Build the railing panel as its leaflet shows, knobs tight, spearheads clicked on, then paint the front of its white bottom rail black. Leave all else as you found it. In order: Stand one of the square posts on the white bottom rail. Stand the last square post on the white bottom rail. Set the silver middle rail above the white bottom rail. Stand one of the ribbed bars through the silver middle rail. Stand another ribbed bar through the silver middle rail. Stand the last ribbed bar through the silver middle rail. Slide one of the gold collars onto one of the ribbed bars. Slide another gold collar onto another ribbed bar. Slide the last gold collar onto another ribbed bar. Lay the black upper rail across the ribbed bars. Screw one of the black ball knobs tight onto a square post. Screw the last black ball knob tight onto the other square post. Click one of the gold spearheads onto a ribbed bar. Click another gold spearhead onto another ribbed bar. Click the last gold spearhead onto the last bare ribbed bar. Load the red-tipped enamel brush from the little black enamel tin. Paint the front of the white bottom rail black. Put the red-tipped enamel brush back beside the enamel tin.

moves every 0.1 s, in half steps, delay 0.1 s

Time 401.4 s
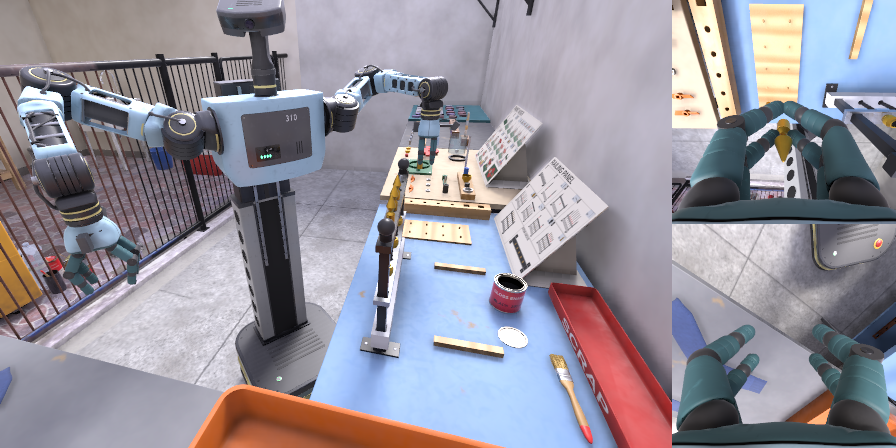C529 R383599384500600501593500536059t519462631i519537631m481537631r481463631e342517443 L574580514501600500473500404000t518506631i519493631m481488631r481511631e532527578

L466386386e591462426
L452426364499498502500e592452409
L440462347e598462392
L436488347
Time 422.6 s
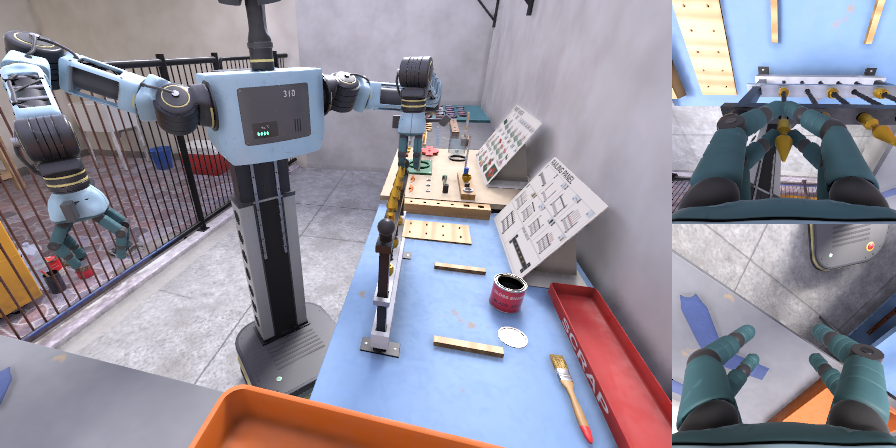C529 R383583384500600501593500536059t519462631i519537631m481537631r481463631e343501443 L547569461500600500473500404000t518505631i519493631m481489631r481511631e572538529

L500534504
L499530502
L499522502
hold
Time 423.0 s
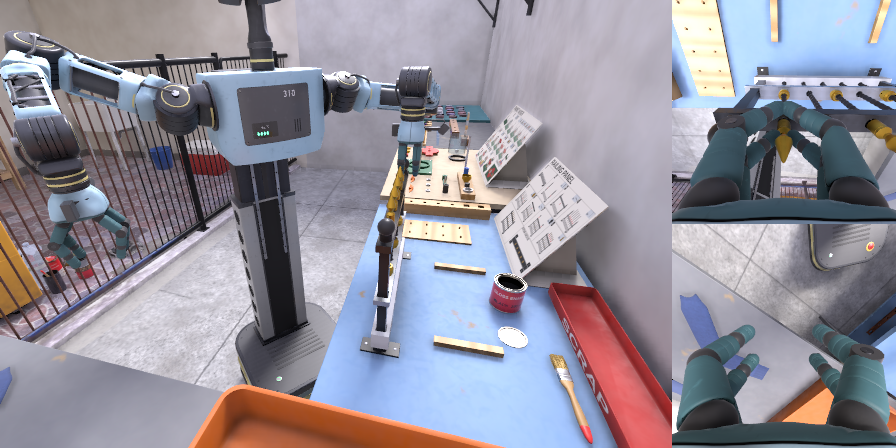C529 R383583384500600501593500536059t519462631i519537631m481537631r481463631e343501443 L547574461500600500473500404000t518505630i519494630m481489630r481511630e571539531

hold
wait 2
R502498501 Lt500491495i500515492m500516493r500485493
Lt500502498i500503497m500505497r500495497
Lt500514500i500489500m500493500r500508500
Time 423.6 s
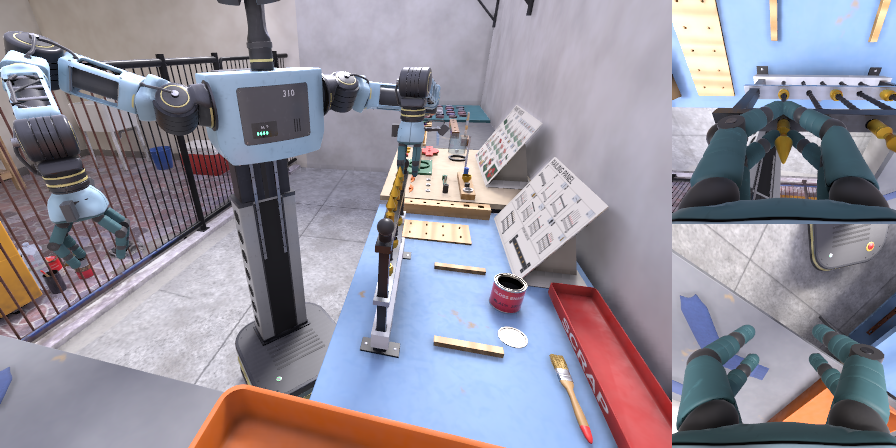C529 R383584384500600501593499536059t519462631i519537631m481537631r481463631e343501443 L547574461500600500473500404000t518505630i519494630m481489630r481510630e571539531

Lt500517501i500484501m500489501r500512501
Li500485502m500487502r500513502
Lm500489502r500511502
Lm500496501r500504501
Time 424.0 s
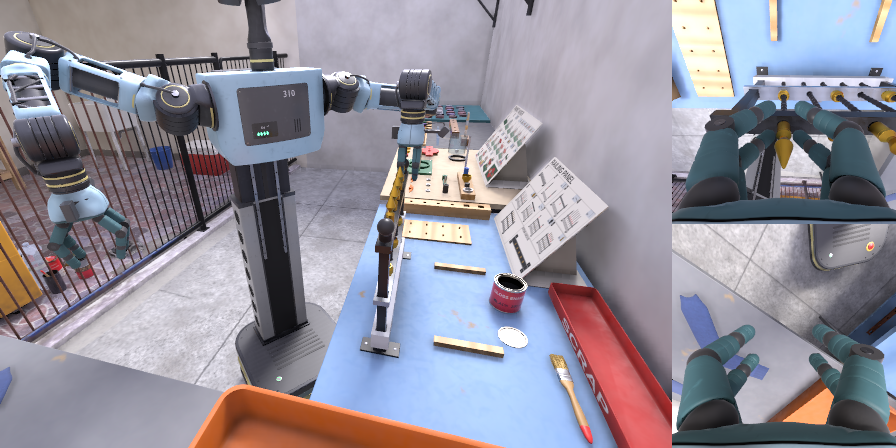C529 R383583384500600501593500536059t519462631i519537631m481537631r481463631e343501443 L547575461500600500473500404022t518520631i519482631m481480631r481520630e571539531

Li500498500m500500501r500500501
L498490504m500502500r500498500
L501474503
L501450503
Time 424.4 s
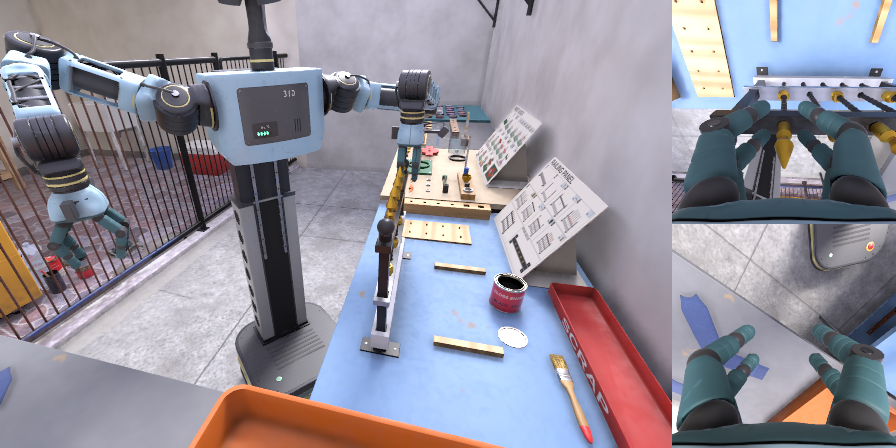C529 R383583384500600501593500536059t519462631i519537631m481537631r481463631e343501443 L547575461500600500473500404028t518522631i519478631m481476632r481524632e571539531

L500426500e507478481
L502416505500498500500t500501500i500499500m500499500r500501500e506472478
L507424508499496502500e504468491
L520448518499486506500t500509500i500491500m500492500r500508500e499472520
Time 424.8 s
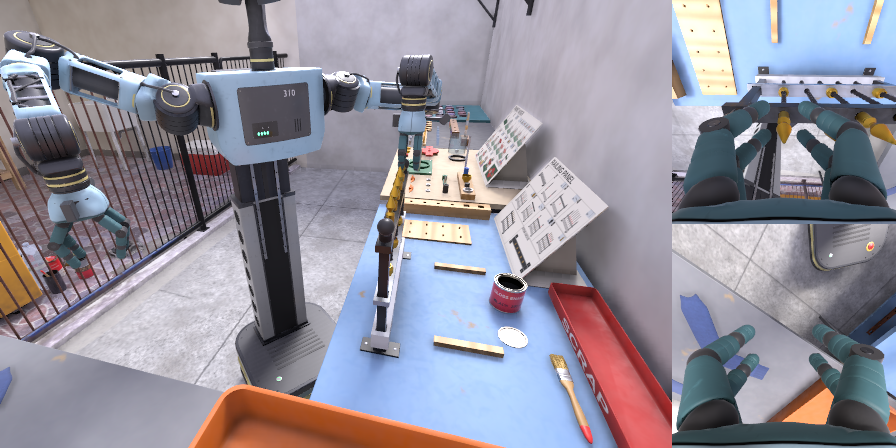C529 R383583384500600501593500536059t519462631i519537631m481537631r481463631e343501443 L548566461500600500473500404029t518523631i519477631m481477632r481523631e572536529

L537478529498472514500t500508500i500492500e490472557
L555508542497458521500t500510500i500490500m500490500r500510500
L572530554496446527500t500511500i500488500m500488500r500512500
L583544564495438529500t500509500
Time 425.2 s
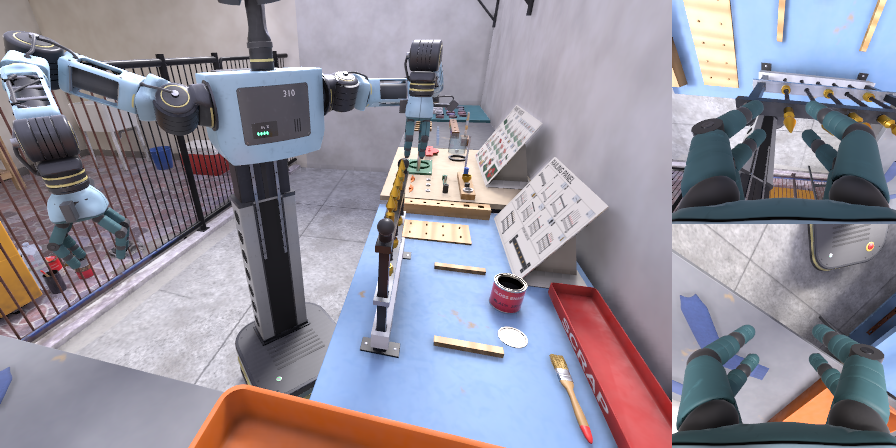C529 R383583384500600501593499536059t519462631i519537631m481537631r481463631e343501443 L552560464494600499485498401045t518531631i519470631m481470632r481530631e571532535

L588550566495434529500t500515500i500484500m500484500r500516500
L590554567495434529500t500508500i500491500m500491500r500509500
L590554567495434529500t500517500i500482500m500482500r500518500
L590554567495436529500t500508500i500491499m500490499r500509499
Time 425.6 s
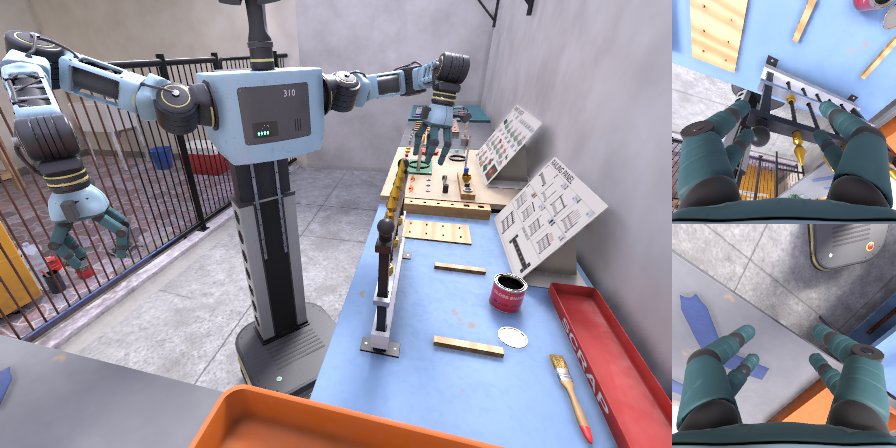C529 R383583384500600501593499536059t519462631i519537631m481537631r481463631e343501443 L564568473479598492519496402075t518546631i519455632m481455632r481545632e564524552

L586550566496440527500t500517500i500482499m500482499r500518499
L576544559497452521500
L561536549
L542524533i500496500
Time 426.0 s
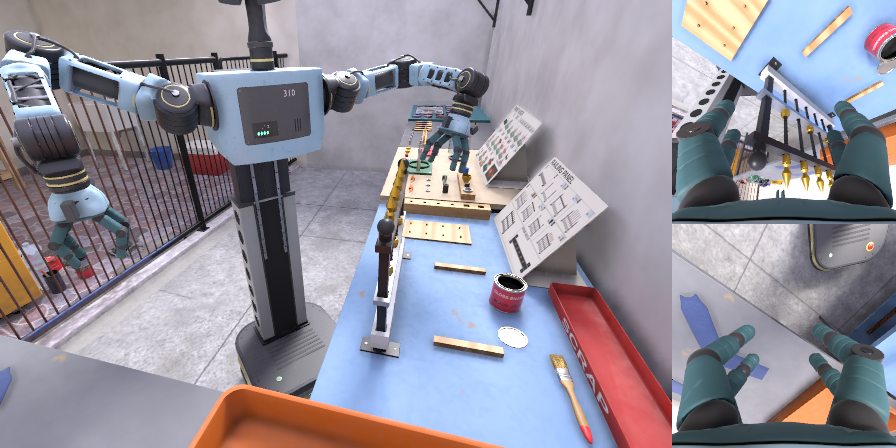C529 R383583384500600501593499536059t519462631i519537631m481537631r481463631e343501443 L578576483469593481550500413110t518564632i519438631m481438631r481562631e558519560

L524512520
L509504509
hold
hold
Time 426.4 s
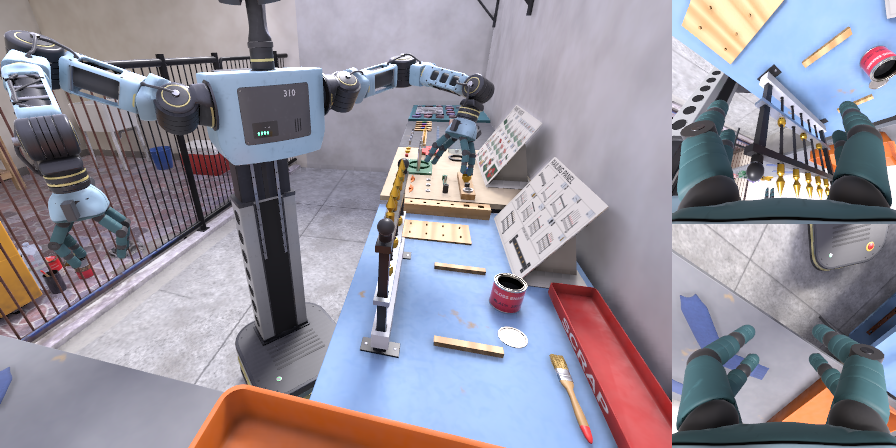C529 R383583384500600501593500536059t519462631i519537631m481537631r481463631e343501443 L583579487468592479555500416112t518566631i519434631m481434631r481566631e557518560

hold
hold
hold
L498500499
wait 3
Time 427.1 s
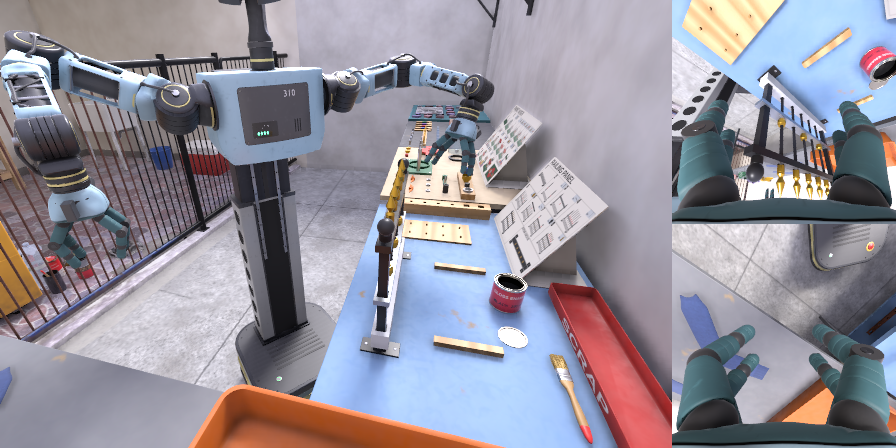C529 R383583384500600501593500536059t519462631i519537631m481537631r481463631e343501443 L583579487468592479555500416112t518566631i519434631m481434631r481566631e557518560

hold
Rt500498500i500502500m500502500r500498500
Rt500491501i500509501m500509501r500491501
Rt500482501i500519501m500519501r500481501
Rt500478500i500524500m500524500r500476500
Rt500481499i500521499m500521499r500479499
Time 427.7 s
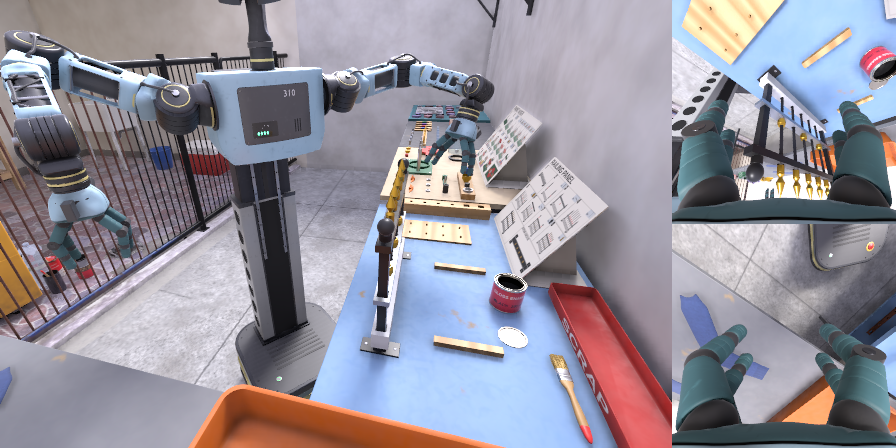C529 R383583384500600501593500536084t519449633i519549633m481549633r481451633e343501443 L583579487468592479555500416112t518566631i519434631m481434631r481566631e557518560

hold
Rt500495499
hold
hold
B500500502
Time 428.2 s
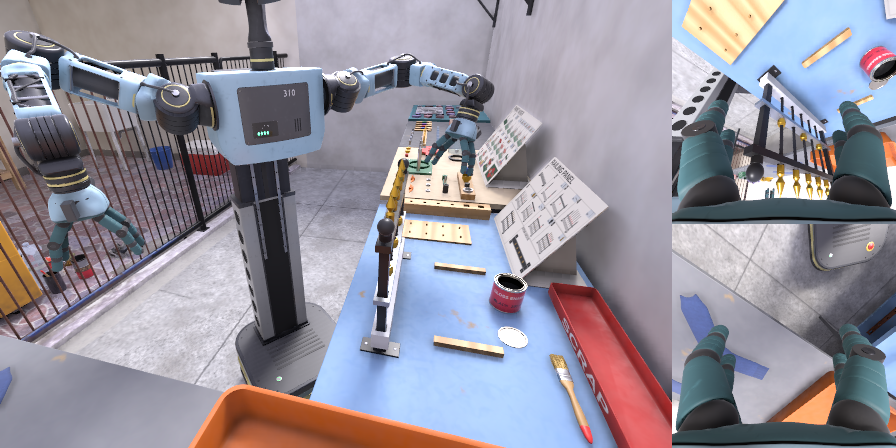C529 R383583384500600501593500536112t519434631i519566631m481566631r481434631e343501443 L583579487468592479555500416112t518566631i519434631m481434631r481566631e557518560

B501498506
B502496513
L497498501 B503494520
B504492527
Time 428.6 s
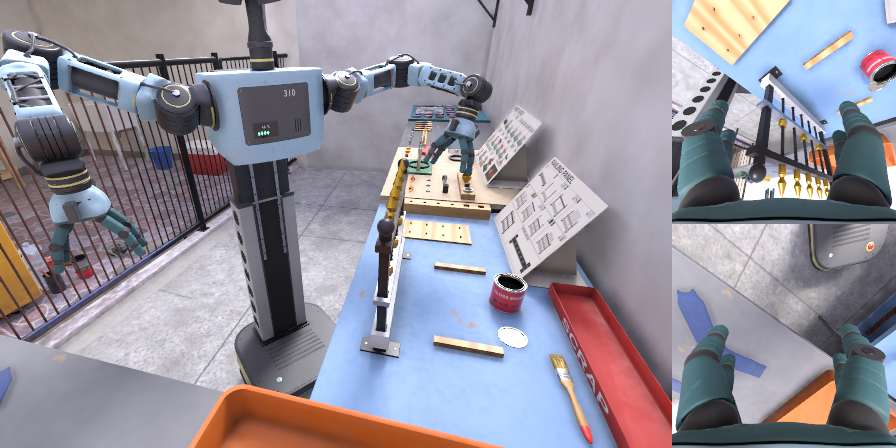C529 R385583383500600501593500537112t519434631i519566631m481566631r481434631e343501440 L583579489468592479556500417112t518566631i519434631m481434631r481566631e556518562

B505489533
B506487540
B508486547
B509484553
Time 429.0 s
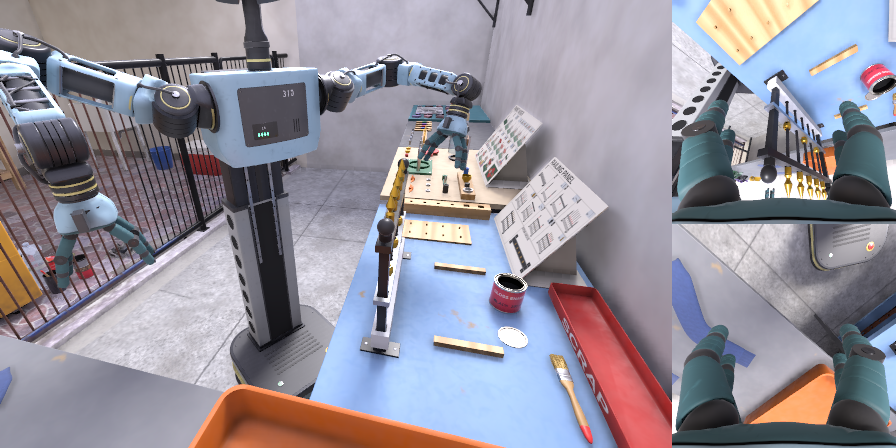C529 R394583373500600501589500546112t519434631i519566631m481566631r481434631e347501427 L581579497470592476564500423112t518566631i519434631m481434631r481566631e547518568

B509482558
B510481563
B511479568
B512478572
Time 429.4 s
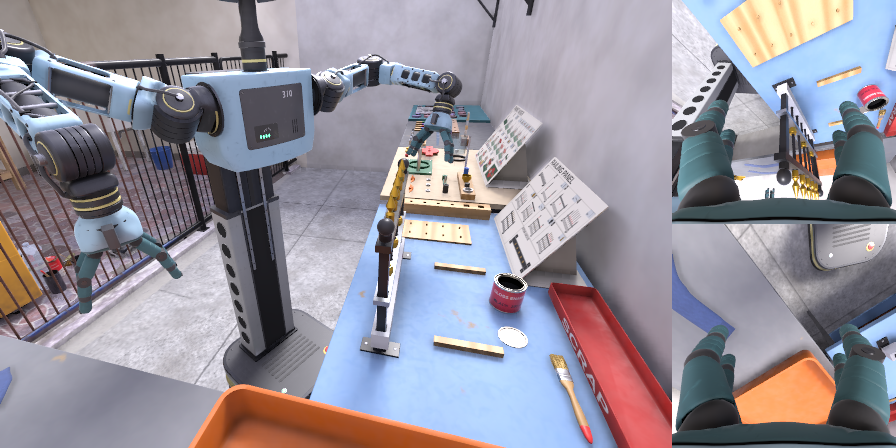C529 R415583358500600501579500562112t519434631i519566631m481566631r481434631e357501404 L575579515476592471577500437112t518566631i519434631m481434631r481566631e531518577

B513477576
B513476579
B514475582
B514475584
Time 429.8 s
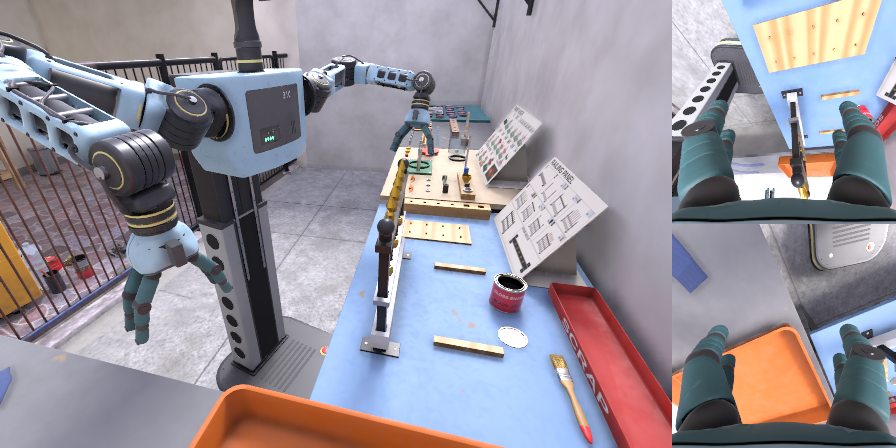C529 R442583344500600501563500578112t519434631i519566631m481566631r481434631e375501378 L563579534483592466589500455112t518566631i519434631m481434631r481566631e508518584

B515474586
B515474588
B515474588
B515474588
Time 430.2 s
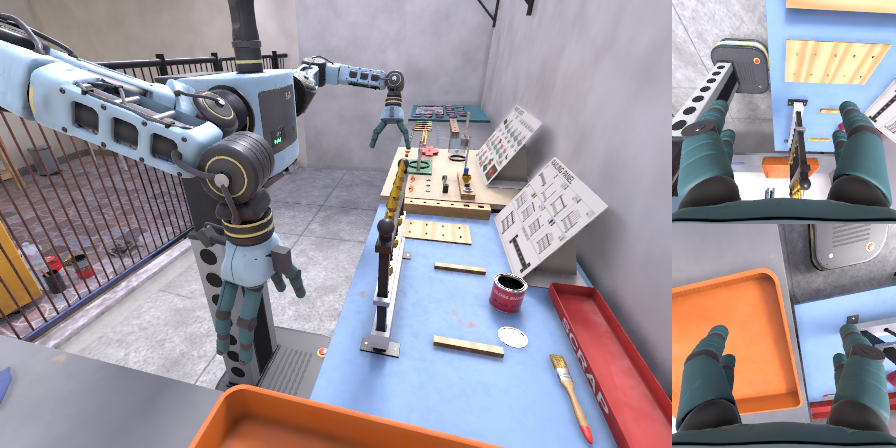C529 R472583338500600501544500590112t519434631i519566631m481566631r481434631e403501353 L549579549491592463597500476112t518566631i519434631m481434631r481566631e480518586

B515473587
B514474586
B514475585
B514475583
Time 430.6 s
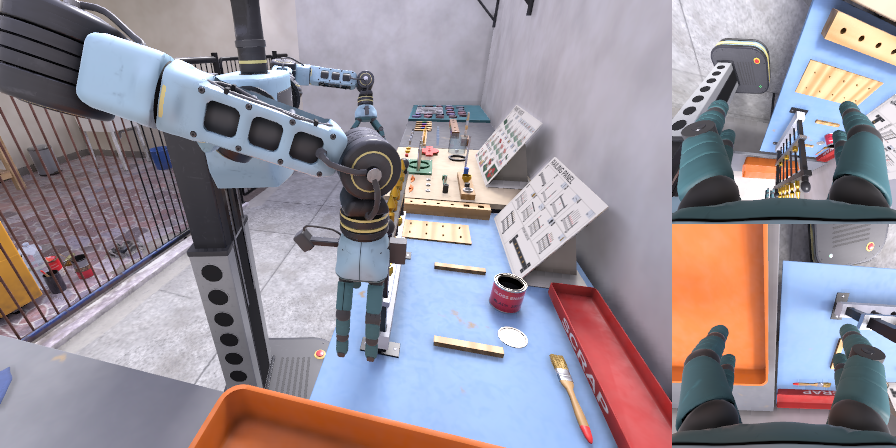C529 R511583339499600501517499599112t519434631i519566631m481566631r481434631e436501336 L525579563501592462600500504112t518566631i519434631m481434631r481566631e452518580

B513476579
B513477576
B512478572
B511479568
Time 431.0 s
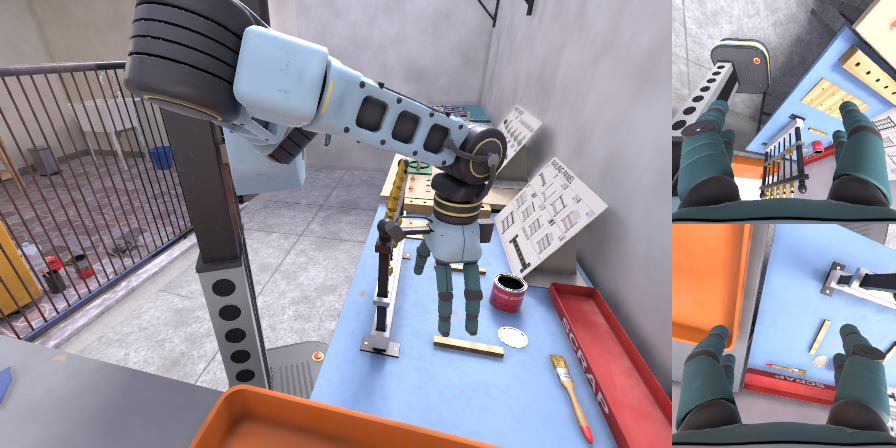C529 R538583347499600500497500600112t519434631i519566631m481566631r481434631e469501328 L506579569509592463597500525112t518566631i519434631m481434631r481566631e428518569

B510481563
B510482558
B509484552
B507486546
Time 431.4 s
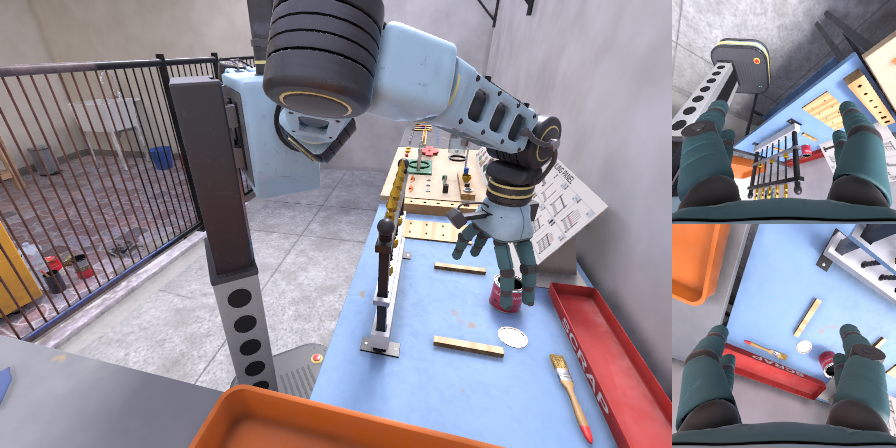C529 R563583360499600500476500597112t519434631i519566631m481566631r481434631e497501327 L486579571517592466590500544112t518566631i519434631m481434631r481566631e411518557

B506488541
B505490534
B504492527
B503494520
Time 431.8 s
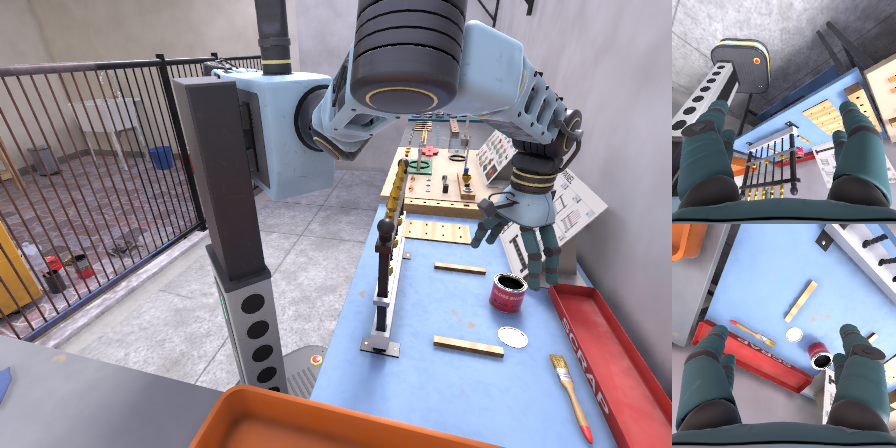C529 R575583370499600500466500594112t519434631i519566631m481566631r481434631e515501330 L475579571520592468584500554112t518566631i519434631m481434631r481566631e402518547

L498500499 B502495513
B501498506
hold
hold
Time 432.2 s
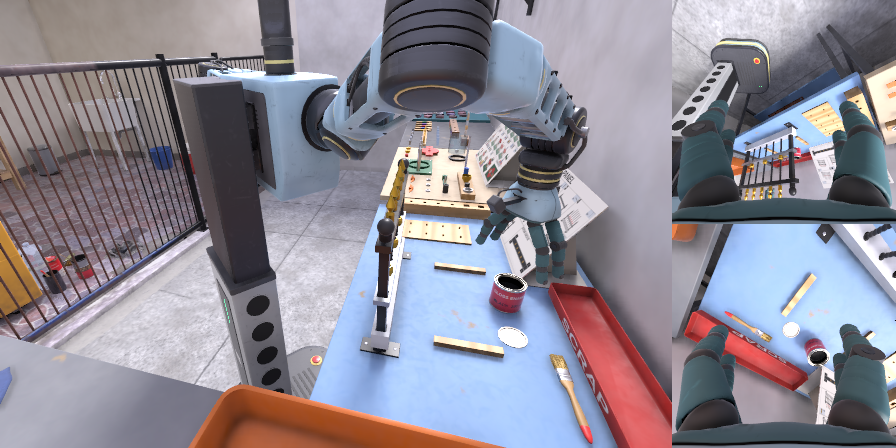C529 R579583373499600500463499593112t519434631i519566631m481566631r481434631e521501331 L472579570521593468582500557112t518566631i519434631m481434631r481566631e399518543

hold
hold
hold
R508514493500494500500t500503500i500497500m500497500r500503500
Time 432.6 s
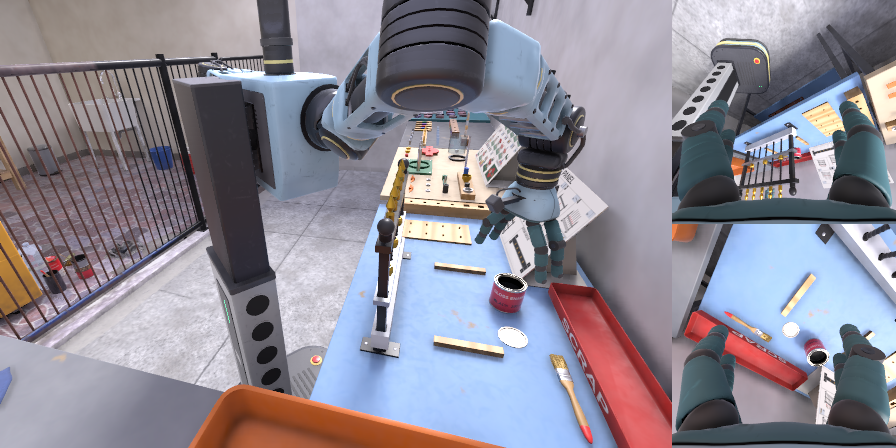C529 R578583373499600500463500593112t519434631i519566631m481566631r481434631e521501331 L472579571521592468583500556112t518566631i519434631m481434631r481566631e399518544

R519530489500486500500t500507502i500489503m500489503r500511503
R533554482500474500500t500504500i500496500m500496500r500505500
R547576476500462500500t500509499i500492499m500492499r500508499
R561598469501452498500t500509499i500493498m500493498r500507498
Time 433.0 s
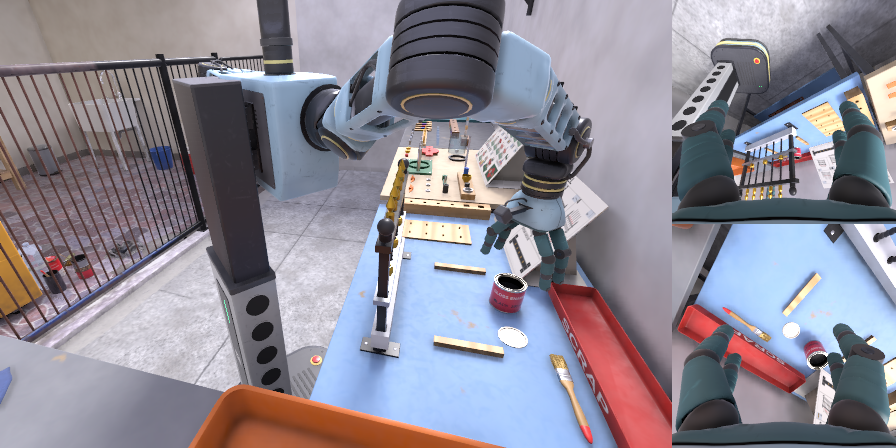C529 R582588371499600500455499589104t519439632i519560633m481560633r481441633e524502331 L472579571521592468583500556112t518566631i519434631m481434631r481566631e399518544

R571614463499444497500t500510499i500491499m500491499r500509499
R576624461499440497500t500511499i500490499m500490499r500510499
R577628459499438497500t500512493i500489496m500489496r500511496
R579628460499436497500t500513487i500488491m500488491r500512490
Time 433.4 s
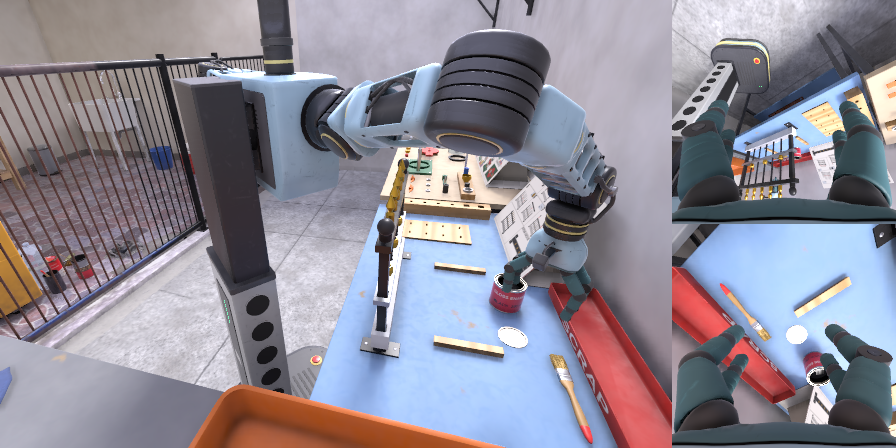C529 R593606366499600501431498573080t519453630i519549631m481549631r481451631e534512332 L472579571521592468583500556112t518566631i519434631m481434631r481566631e399518544

R578630458499436497500t500511487i500484484m500484484r500517483
R577628459498436495500t500513486i500484484m500484484r500515484
R574626460498440495500t500511490i500488487m500488487r500512488
R560618467498450495500t500505496i500492492m500492492r500505495
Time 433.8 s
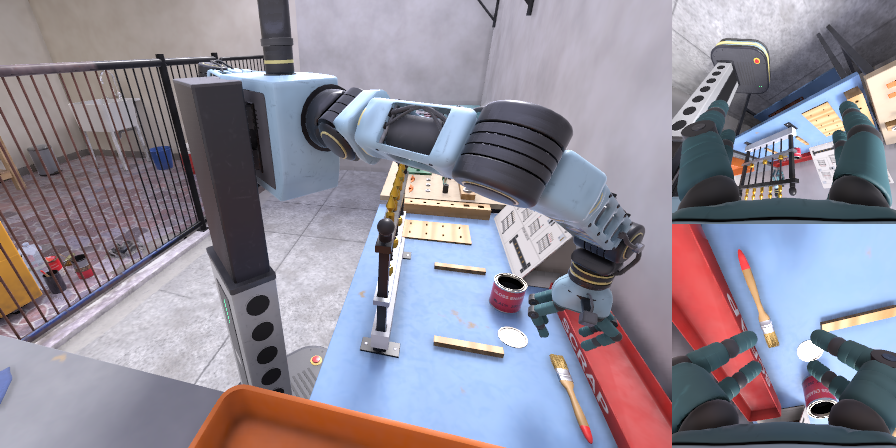C529 R605626360498600501411498545044t519470614i519531616m481531616r481470615e545527336 L472579571521592468583500556112t518566631i519434631m481434631r481566631e399518544

R545606475497462496500t500503498i500497497m500497497r500503497
R527586484t500501499i500498498m500498498r500502498
R512566493499488497500t500505497i500494497m500494497r500507497
R504540497t500510494i500485492m500485492r500515492
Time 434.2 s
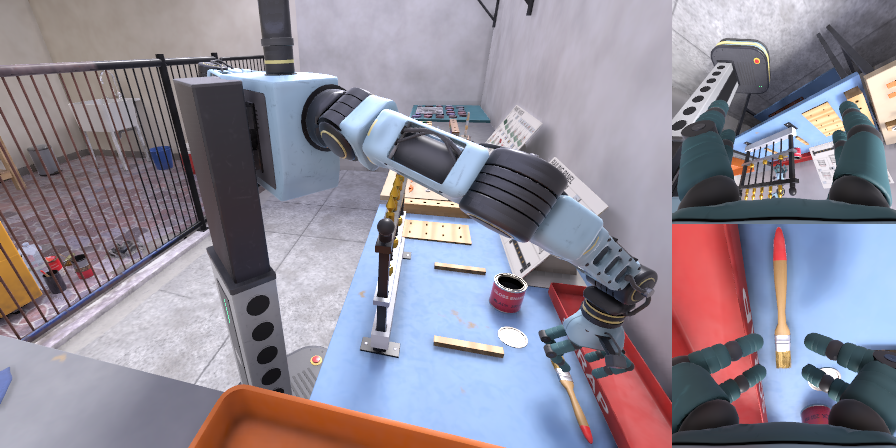C529 R612642356499600500404499527035t519475610i519525610m481525610r481474611e552541342 L472579570521593468583500556112t518566631i519434631m481434631r481566631e399518544

Rt500502499i500497498m500497498r500503498
R498506499499500497500t500496502i500505502m500505502r500495501
Rr500492503
hold
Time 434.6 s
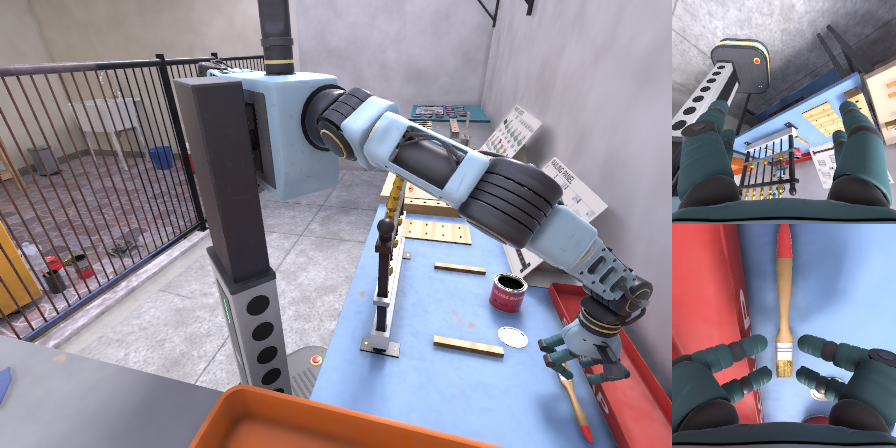C529 R613645356500600500403499525028t519477609i519521608m481521608r481478608e553545344 L472579571521592468583500556112t518566631i519434631m481434631r481566631e399518543

Rt500499500
Ri500501500m500501500
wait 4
R501500498
hold
hold
hold
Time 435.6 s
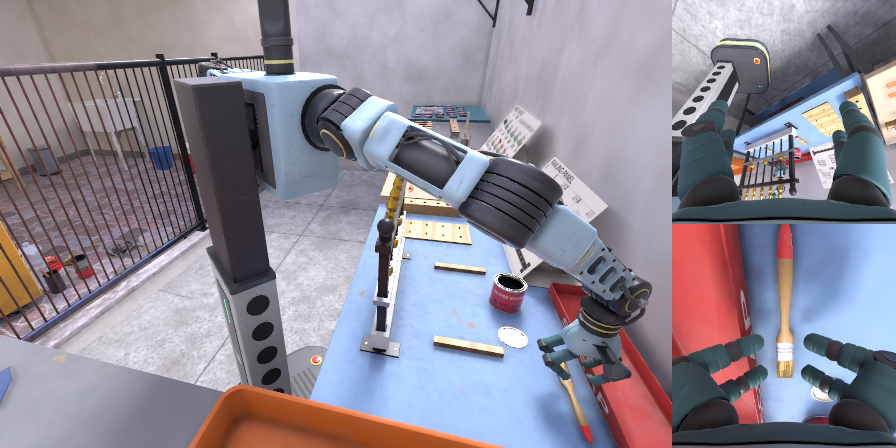C529 R613646356500600500403500526034t519475610i519525610m481525610r481475610e553545344 L472579571521592468583500556112t518566631i519434631m481434631r481566631e399518544

hold
R499498497500512500500
R496498494500526500500t500499500i500501500m500501500r500499500
R496498489500548500500
R494498484500566500500t500499501i500501501m500501501r500498501
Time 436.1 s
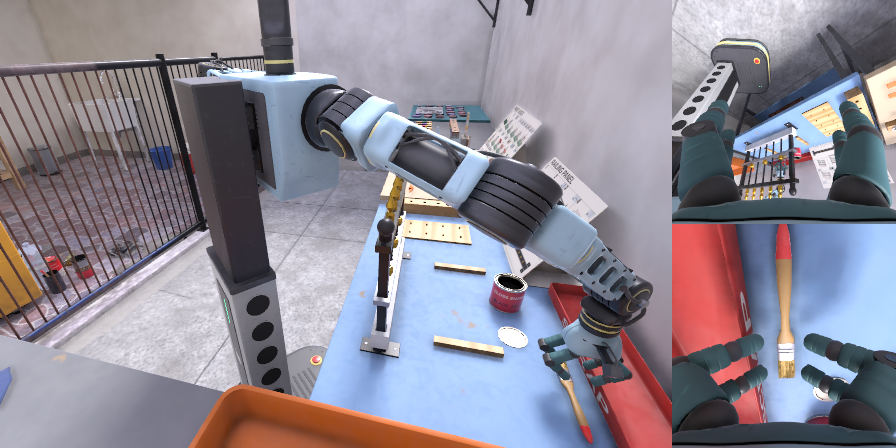C529 R613646356500600500405500530034t519475610i519525610m481525610r481475610e553545344 L472579571521592468583500556112t518566631i519434631m481434631r481566631e399518544

R493498481500586500500r500499501
R492498479500600500500t500499501i500501501m500501501r500499501
R492498476500608500500t500499501i500501501m500501501r500499501
R492498474500612500500t500499501i500501501m500501501r500499501
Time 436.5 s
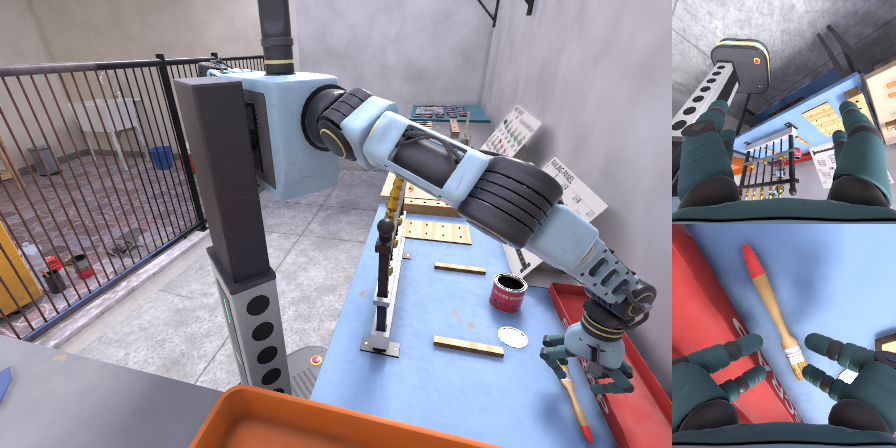C529 R612645353500600500425500566036t519474611i519526611m481526611r481474610e552544343 L472579571521592468583500556112t518566631i519434631m481434631r481566631e399518544

R492498474502614501500r500499501
R492498474502612501500t500499501i500501501m500501501r500499501
R493498477500602500500
R493498481500590500500i500501501m500501501r500499501
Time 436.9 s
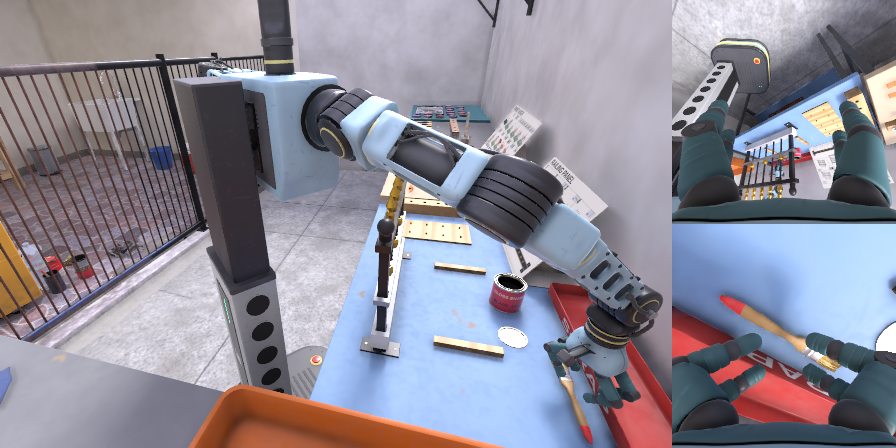C529 R611645349500600500475500597038t519473612i519527611m481527611r481473611e551543342 L472579571521592468583500556112t518566631i519434631m481434631r481566631e399518544

R494500484500572500500
R494500488500552500500
R497498492500532500500
R497498496
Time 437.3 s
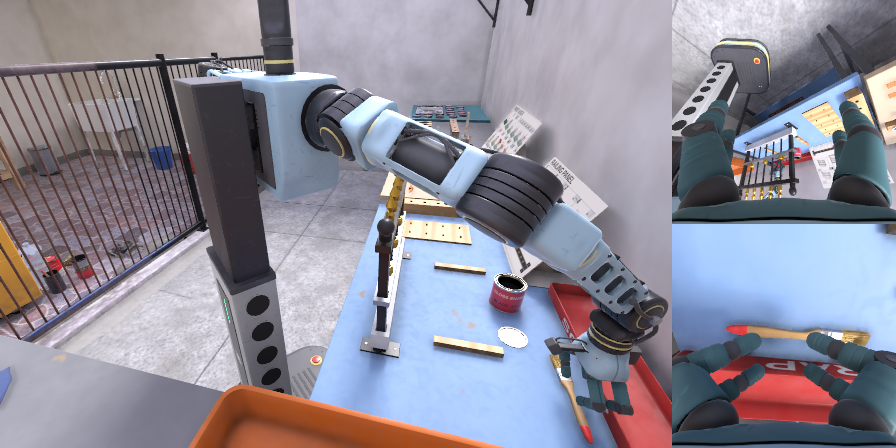C529 R611645347500600500518500598040t519472612i519528612m481528612r481472612e551543342 L472579571521592468583500556112t518566631i519434631m481434631r481566631e399518544

hold
hold
hold
hold
R497514501
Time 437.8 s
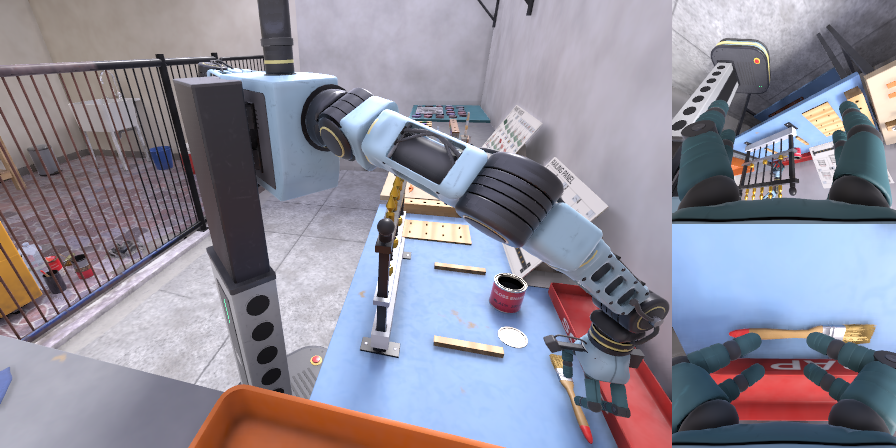C529 R611645346500600500525500597040t519472612i519528612m481528612r481472612e551543342 L472579571521592468583500556112t518566631i519434631m481434631r481566631e399518544

R496530500
R496546500
R496550500e512536521
R497548501e511532523
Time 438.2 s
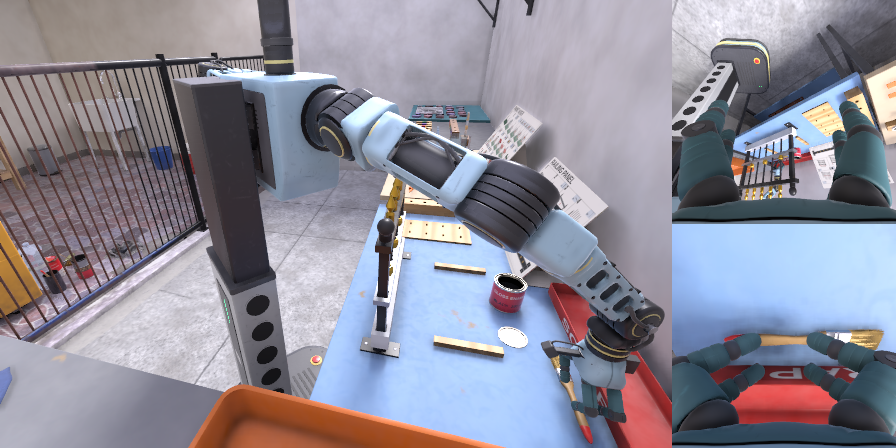C529 R610649346500600500525500597040t519472612i519528612m481528612r481472612e551545343 L472579571521592468583500556112t518566631i519434631m481434631r481566631e399518544

R497540501
R498526499
R496514500
R488504501500494500500
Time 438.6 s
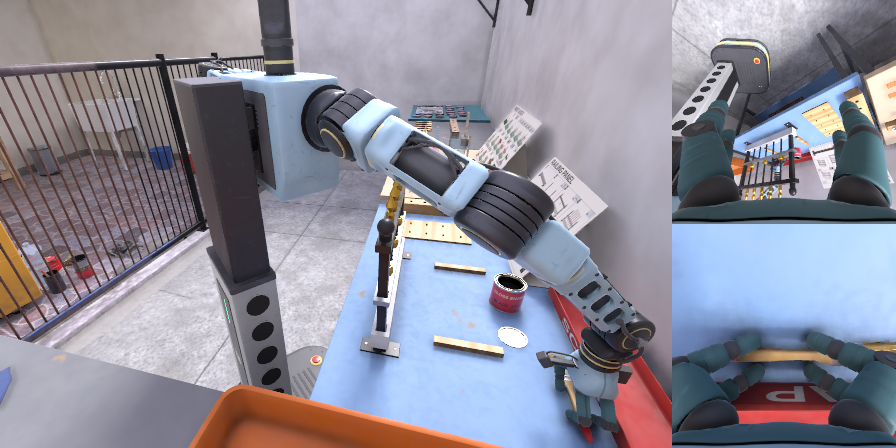C529 R610656346500600500525500597040t519472612i519528612m481528612r481472612e553550346 L472579571521592468583500556112t518566631i519434631m481434631r481566631e399518544

R478504505500488500500
R468504507500484500500
R461502508500482500500
R460502510500480500500
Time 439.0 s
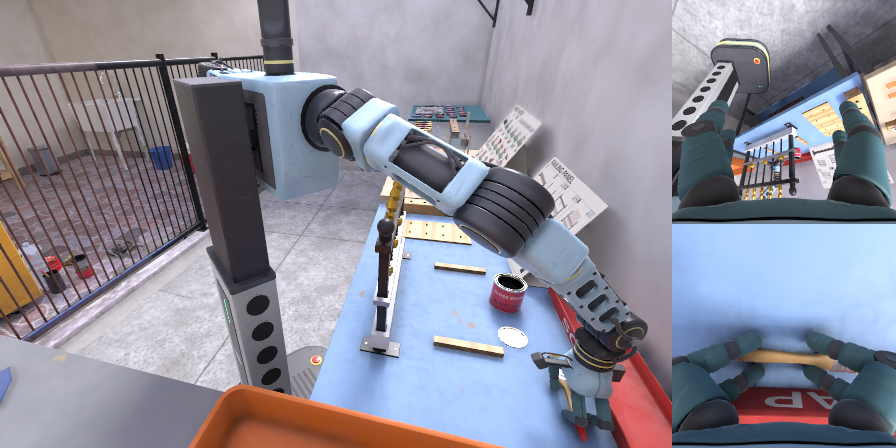C529 R607656347500600500519500598039t519472612i519528612m481528612r481472612e552549345 L472579571521592468583500556112t518566631i519434631m481434631r481566631e399518544

R463502509500482500500
R472502507500486500500t500499501
hold
R493502501502506501500i500501501
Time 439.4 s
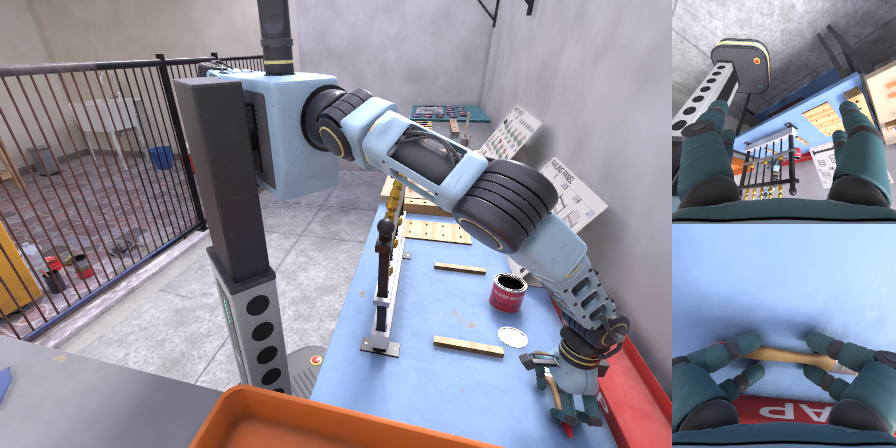C529 R602656348500600500511500599039t519472612i519528612m481528612r481472612e551545342 L472579571521592468583500556112t518566631i519434631m481434631r481566631e399518544

R498502499502516501500
R501502498502524501500
R503502499500526500500
R503492499500520500500
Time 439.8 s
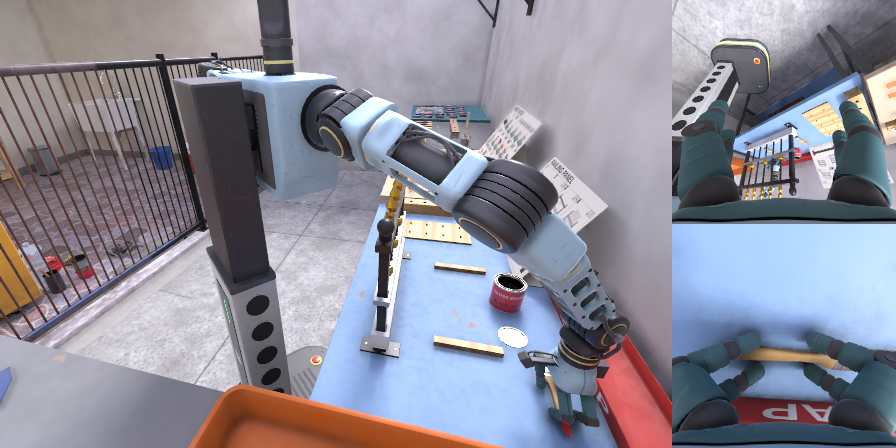C529 R602656348500600500518500598040t519472612i519528612m481528612r481472612e550545342 L472579571521592468583500556112t518566631i519434631m481434631r481566631e399518544

R501478498
R501460498
R499444497
R498444499
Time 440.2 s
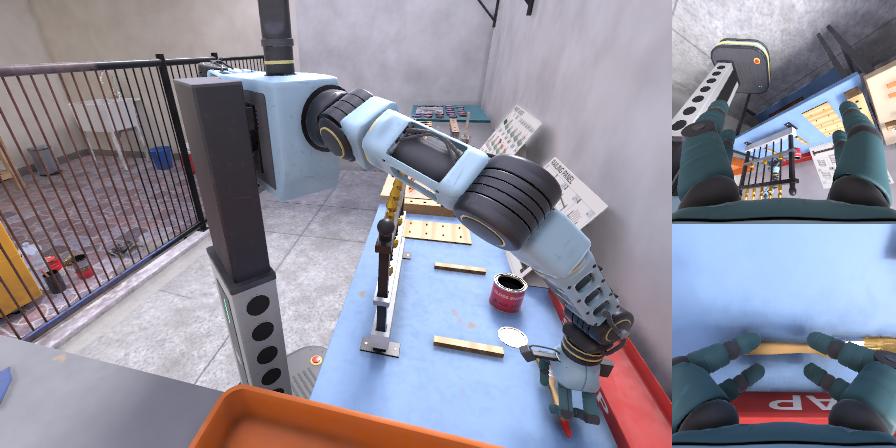C529 R603652348500600500525500597041t519471613i519529613m481528612r481472612e550543341 L472579571521593468583500556112t518566631i519434631m481434631r481566631e399518544

R498452499
R500468500
hold
hold
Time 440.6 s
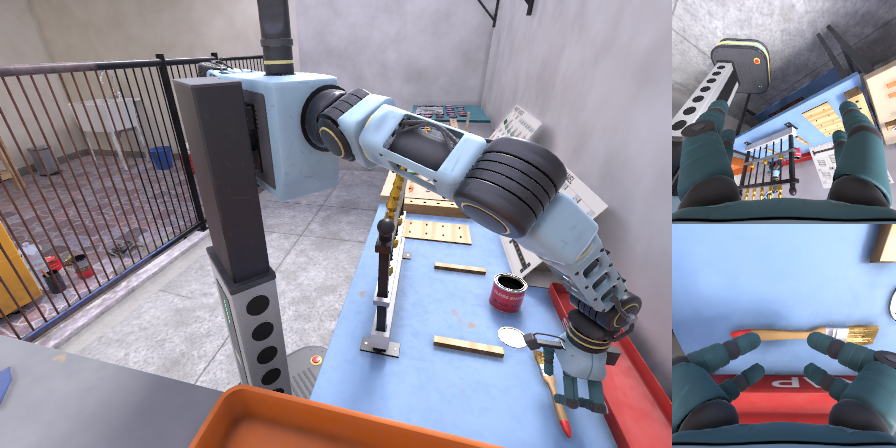C529 R603646348500600500525500597041t519471613i519529613m481528612r481472612e549538339 L472579571521592468583500556112t518566631i519434631m481434631r481566631e399518544

hold
hold
R499498502500488500500t500501500i500499500m500499500r500501500
R500500504500474500500t500503499i500495499m500495499r500505499
R502500510500452500500t500501500i500499500m500499500r500501500
